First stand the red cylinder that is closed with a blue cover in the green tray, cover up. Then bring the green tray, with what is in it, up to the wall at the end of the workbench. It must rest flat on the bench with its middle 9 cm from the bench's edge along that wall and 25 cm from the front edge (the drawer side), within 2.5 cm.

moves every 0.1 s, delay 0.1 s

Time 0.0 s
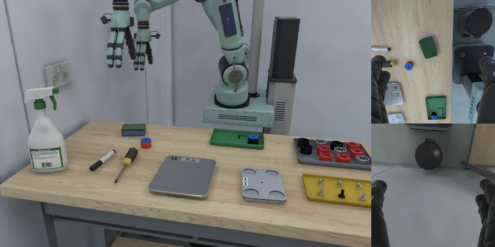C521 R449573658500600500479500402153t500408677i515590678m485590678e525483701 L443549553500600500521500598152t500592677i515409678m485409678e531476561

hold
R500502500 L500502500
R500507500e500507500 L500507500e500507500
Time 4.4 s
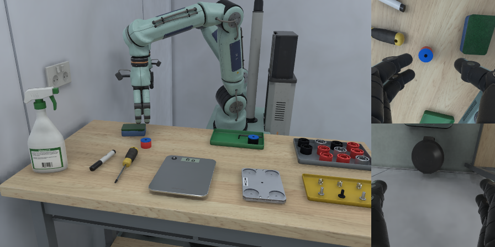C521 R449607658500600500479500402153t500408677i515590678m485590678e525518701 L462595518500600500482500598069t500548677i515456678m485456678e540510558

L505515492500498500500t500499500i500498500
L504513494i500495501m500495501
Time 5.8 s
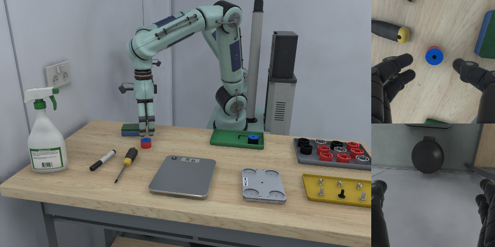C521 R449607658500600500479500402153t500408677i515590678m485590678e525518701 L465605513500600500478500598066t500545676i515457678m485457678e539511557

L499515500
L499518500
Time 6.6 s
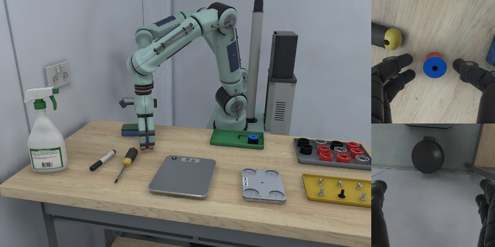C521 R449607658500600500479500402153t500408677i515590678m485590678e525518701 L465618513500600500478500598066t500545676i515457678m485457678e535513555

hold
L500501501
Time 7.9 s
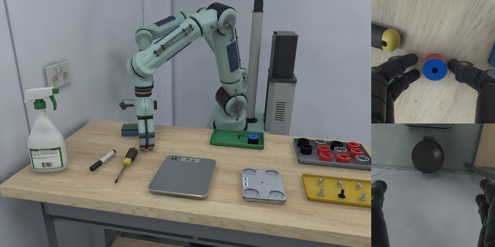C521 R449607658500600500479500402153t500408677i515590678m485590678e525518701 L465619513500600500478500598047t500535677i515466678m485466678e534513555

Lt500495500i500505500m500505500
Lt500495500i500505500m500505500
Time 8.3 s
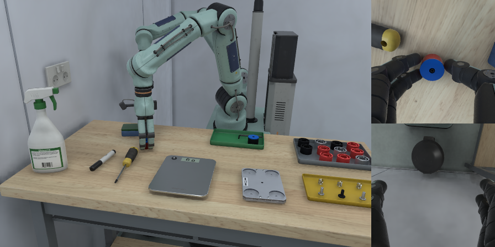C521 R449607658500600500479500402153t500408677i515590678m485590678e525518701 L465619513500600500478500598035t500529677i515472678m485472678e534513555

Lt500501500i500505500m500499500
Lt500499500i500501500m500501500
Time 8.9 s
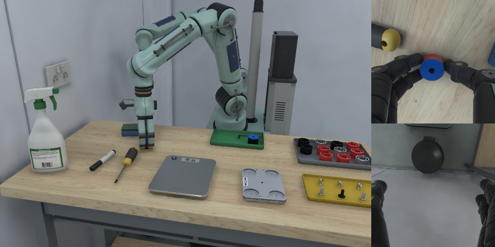C521 R449607658500600500479500402153t500408677i515590678m485590678e525518701 L465619513500600500478500598031t500527677i515475678m485473678e534513555

Lt500490497
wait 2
L500498500
L500496501
L501493501
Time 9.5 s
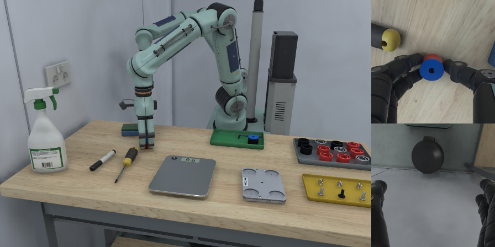C521 R449607658500600500479500402153t500408677i515590678m485590678e525518701 L465619513500600500478500598031t500527677i515475678m485473678e534513555

L502490501
L504487501500501500500
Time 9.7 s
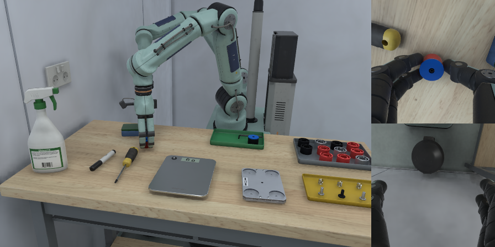C521 R449607658500600500479500402153t500408677i515590678m485590678e525518701 L465617513500600500478500598031t500527677i515475678m485473678e535512555

L507484501
L511482502500502500500
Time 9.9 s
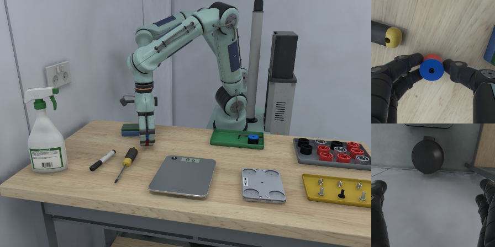C521 R449607658500600500479500402153t500408677i515590678m485590678e525518701 L466615514500600500479500598031t500527677i515475678m485473678e537512556

R500500500 L514482503500502500500
L519482503500503500500
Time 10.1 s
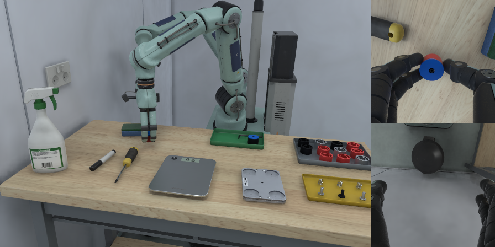C521 R449607658500600500479500402153t500408677i515590678m485590678e525518701 L468611514500600500480500598031t500527677i515475678m485473678e540511557

L523483504500504499500
L526484505500504499500
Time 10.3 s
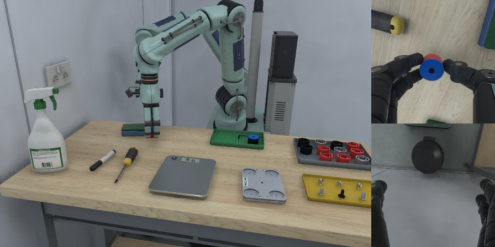C521 R449608658500600500479500402153t500408677i515590678m485590678e525518701 L472607515499600500482500598031t500527677i515475678m485473678e545510558

L528485505500505499500i500508498m500509498
L532487506501505500500t500489496i500509497m500510497
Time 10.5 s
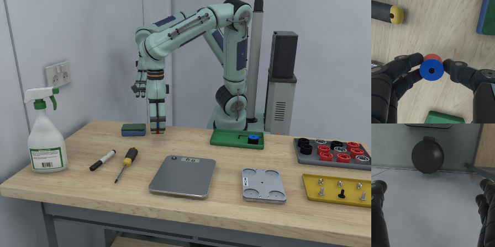C521 R449608658500600500479500402153t500408677i515590678m485590678e525518701 L477604516500600499485501599031t500527677i515475678m485473678e550509560

L534488507500505500500t500488496
L536489507500506499500i500510497m500511497
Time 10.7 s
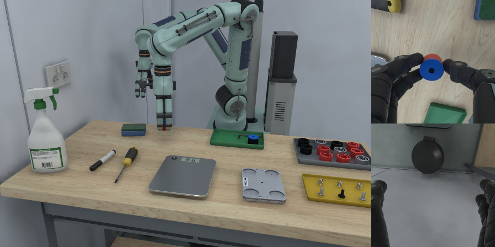C521 R449608658500600500479500402153t500408677i515590678m485590678e524518701 L484601517499600500489500599030t500527676i515475678m485473678e557508562

L537491507500506499500t500486496m500512497
L537494507501506499500
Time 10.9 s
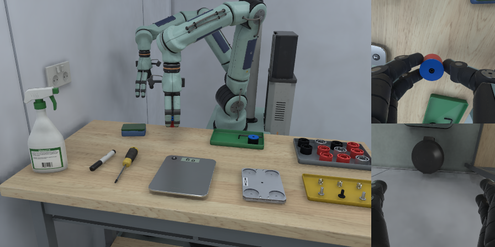C521 R449608658500600500479500402153t500408677i515590678m485590678e524518701 L491598519499600499493501600030t500527676i515475678m485473678e565507564

L538495509501506499500
L538497509500507499500
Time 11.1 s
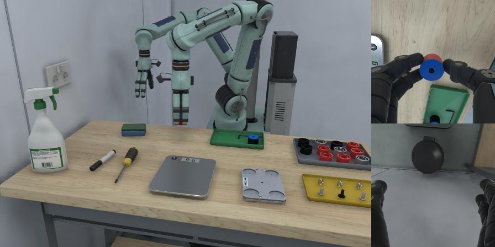C521 R449608658500600500479500402153t500408677i515590678m485590678e524518701 L499597520499600500497500600030t500527676i515475678m485473678e572508567

L538498508500507499500
L537499507500506499500
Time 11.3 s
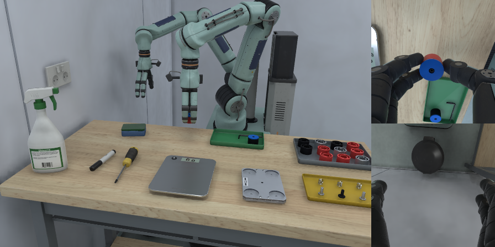C521 R449608658500600500479500402153t500408677i515590678m485590678e524518701 L507596522499600500503500600030t500527677i515475678m485473678e580508571

L536500507501505499500
L534502507501505499500
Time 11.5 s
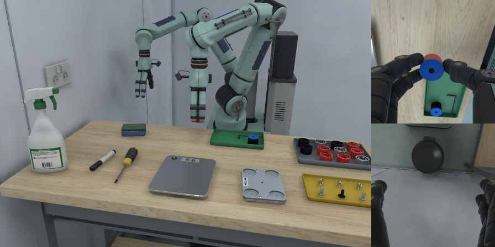C521 R449608658500600500479500402153t500408677i515590678m485590678e524518701 L515596524499600499507501600030t500527677i515475678m485473678e587510574

L532504507500506500500
L530506507500505500500
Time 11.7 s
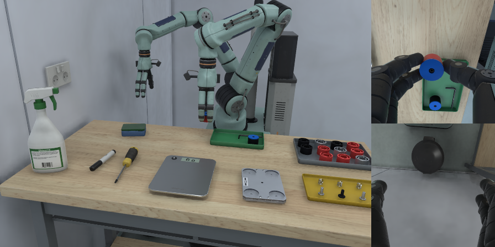C521 R449608658500600500479500402153t500408677i515590678m485590678e524518701 L523597525500600500511500599030t500527677i515475678m485473678e593511577

L528507507500504499500
L524509506500504499500
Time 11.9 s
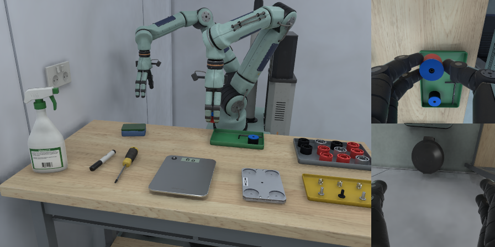C521 R449608658500600500479500402153t500408677i515590678m485590678e524518701 L529598527499600500515501599030t500527677i515475678m485473678e599513581

L521510505500504499500
L517511505
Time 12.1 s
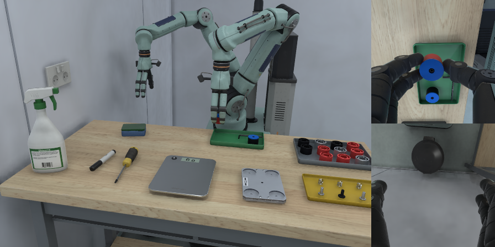C521 R449608658500600500479500402153t500408677i515590678m485590678e525518701 L535600528499600500518501598030t500527677i515475678m485473678e603515584

L514511504500502499500
L509511503
